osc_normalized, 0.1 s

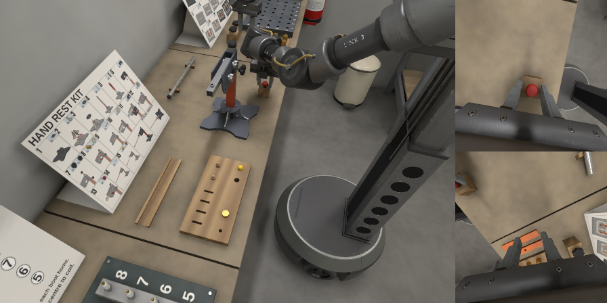R 602 -286 164, 0 0 -100, 98 -19 0, 40. L 459 -98 56, 0 -25 -97, -100 0 0, 36. Base. Camera 295 856 771, 20 -61 -77, -95 -33 1

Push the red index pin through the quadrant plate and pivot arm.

[0.000, 0.000, 0.000, 0.000, 0.000, 0.000, 0.28, 0.000, 0.000, 0.000, 0.000, 0.000, 0.000, 0.34, 0.000, 0.000, 0.000]
